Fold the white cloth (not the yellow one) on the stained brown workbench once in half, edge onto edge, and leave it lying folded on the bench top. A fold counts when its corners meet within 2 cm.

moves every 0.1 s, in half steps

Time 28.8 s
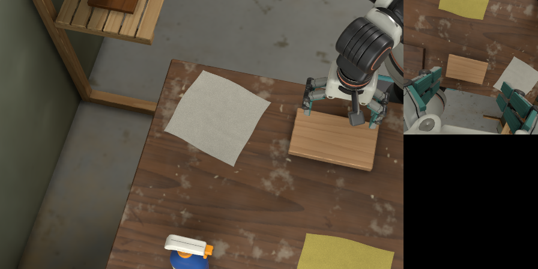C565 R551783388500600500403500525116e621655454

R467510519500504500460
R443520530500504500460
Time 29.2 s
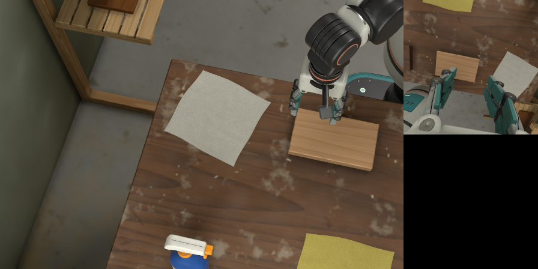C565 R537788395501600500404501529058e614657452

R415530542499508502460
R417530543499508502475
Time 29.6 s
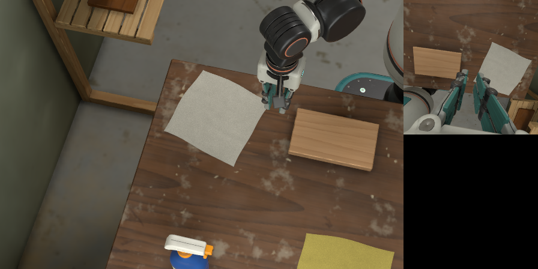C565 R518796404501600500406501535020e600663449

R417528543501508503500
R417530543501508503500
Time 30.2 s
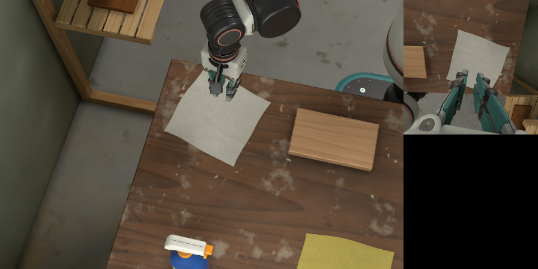C565 R490807418500600500410501544020e580674450

R417530543502508501500
R418530541499508502500
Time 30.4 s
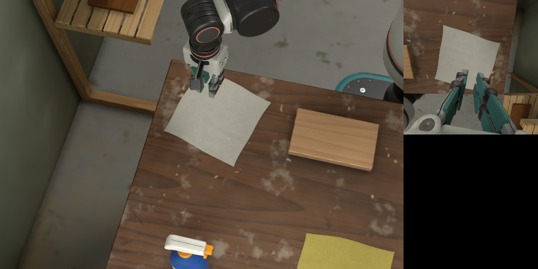C565 R482810422501600500411501546020e573680450

R418528541499508502500
R430524537501508503500
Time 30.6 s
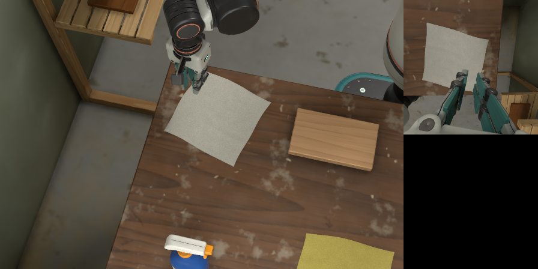C565 R471814427501600500413501549020e566685452

R449518527501506503500
R470508516
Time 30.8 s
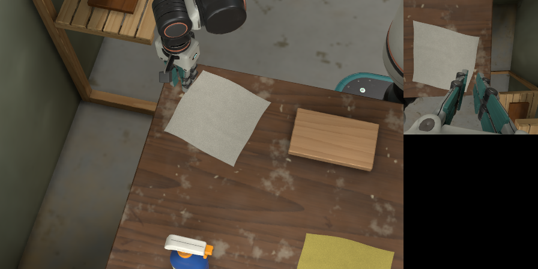C565 R466816430501600500414500551020e562690453

R491500507
hold
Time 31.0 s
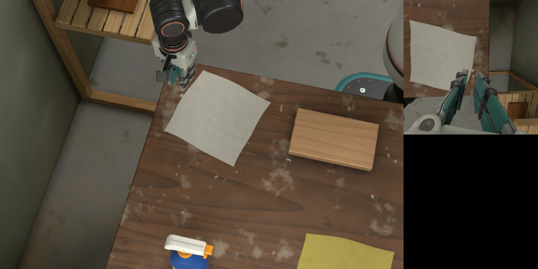C565 R465816430500600500414500551020e561691453

hold
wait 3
R504494501
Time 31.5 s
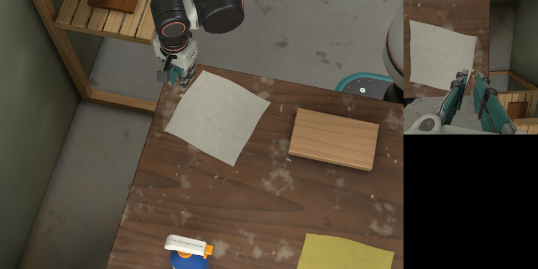C565 R465816430500600500414500551020e561690453

hold
hold
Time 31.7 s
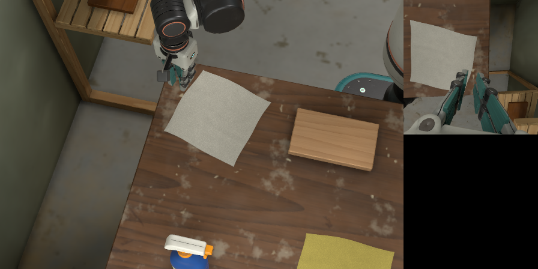C565 R465816430500600500414500551020e562690453

R502498501
R503510497
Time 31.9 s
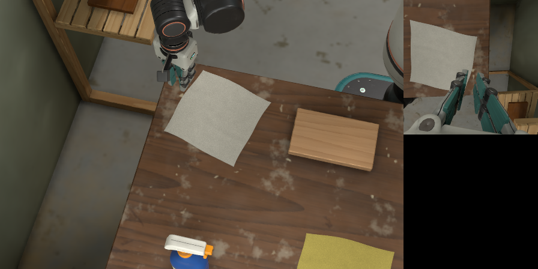C565 R465816430500600500414500551020e562690453

R504526491
R504542484500498500500
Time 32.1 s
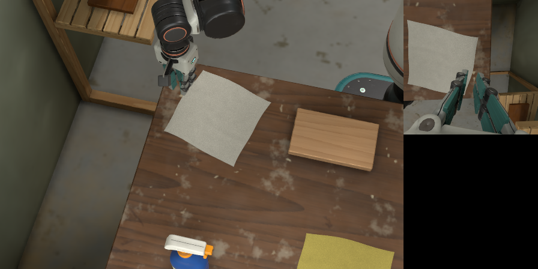C565 R465821428500600500414500551020e560692452

R504552484
R502556490
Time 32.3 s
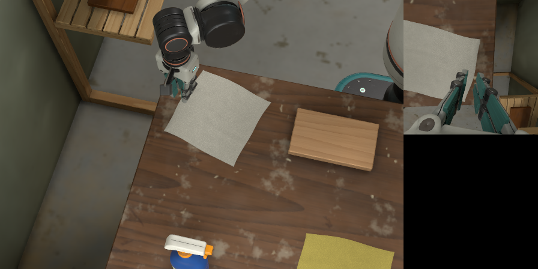C565 R465827427500600500413500550020e558696451

R503554497500498500500
R504544501
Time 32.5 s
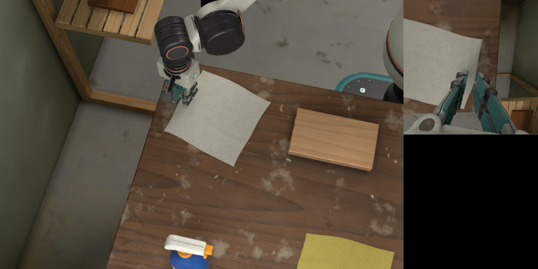C565 R465832426500600500413500549020e555700450

R502530501
R502512501
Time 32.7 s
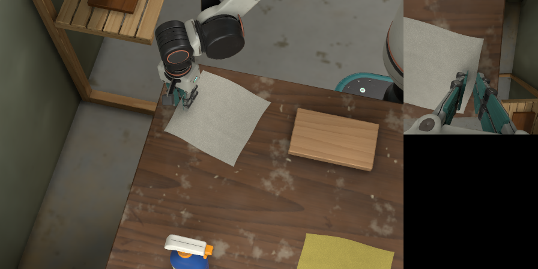C565 R465837426500600500413500549020e554702449

hold
R503496503
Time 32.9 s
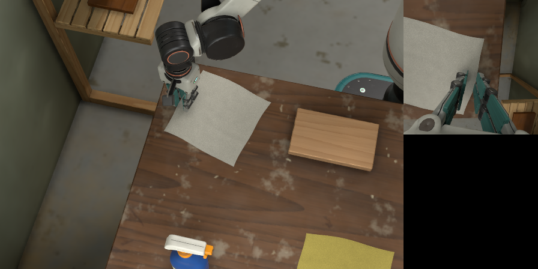C565 R465837426500600500413500549020e554703449

hold
hold
hold
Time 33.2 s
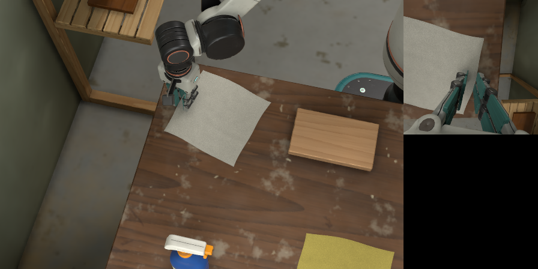C565 R465837427500600500413500549020e554703449

R502500501
R501504503
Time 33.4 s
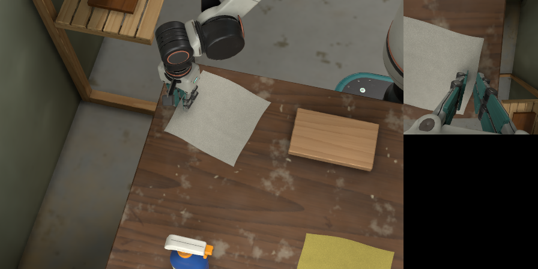C565 R465837427500600500413500549020e554703449

R501506503
R503506503
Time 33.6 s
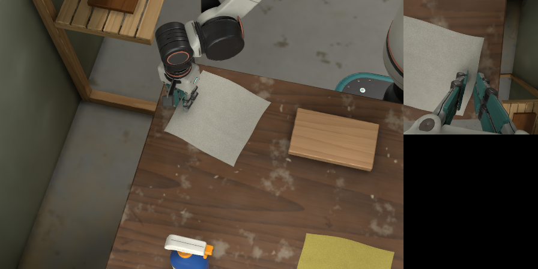C565 R465838427500600500413500549020e553703449

R502496501
R502496501
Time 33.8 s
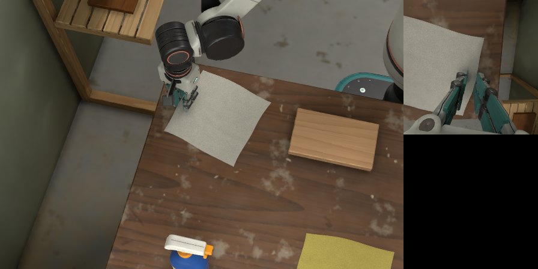C565 R465838427500600500413500549020e553703449

hold
hold
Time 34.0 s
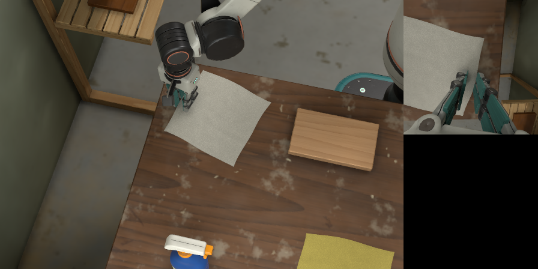C565 R465838427500600500413500549020e553703449

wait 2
R504502501
R504504501
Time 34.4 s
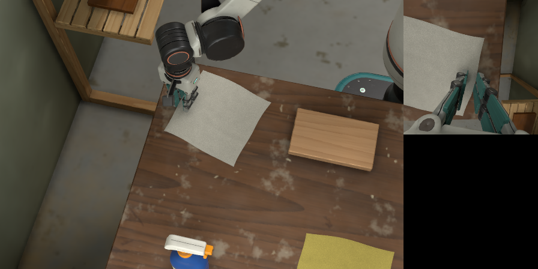C565 R465838427500600500413500549020e553703449

R501504503
R501504503500500500490
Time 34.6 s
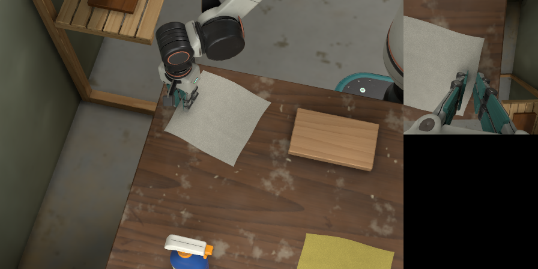C565 R465838427500600500413500549020e553704449

R502504501500500500490
R502504501500500500490
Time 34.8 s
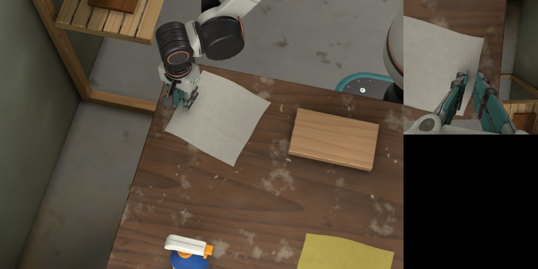C565 R465838427500600500413500549020e553704449

hold
R502504501500500500495
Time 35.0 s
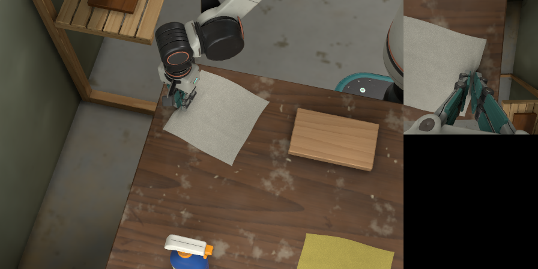C565 R465838427500600500413500549010e553704449

R502504501500500500495
hold
